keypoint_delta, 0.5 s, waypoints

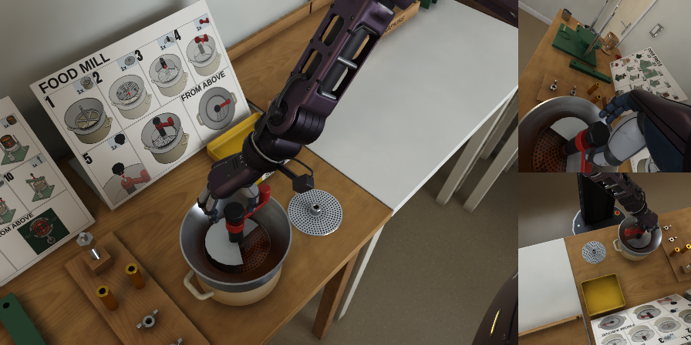R -44 596 379, -1 100 -1, -97 -1 -23, 46, tips 13 10 105, 20 68 106, 5 68 106, -9 34 55, -18 33 50. Base. Camera 804, 0 79 61, 100 0 0

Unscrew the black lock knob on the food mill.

R502502500480499440528501562t500500500i500500500m500501500r500500499l500500500 B500500500
